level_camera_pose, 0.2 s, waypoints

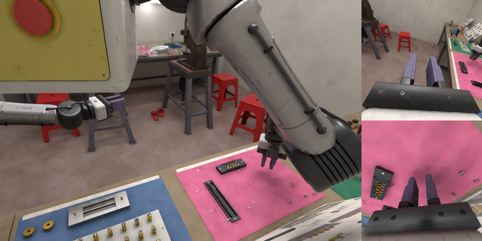R 336 499 563, 0 100 0, 92 0 -40, 18. L -219 333 691, 77 0 64, 64 0 -77, 24. Base. Camera 554, 2 51 86, 100 -3 0
R584625391500600500592500460018 L445583423577500564564500423024 B500500500

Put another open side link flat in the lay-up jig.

R590625387500600500584500446018
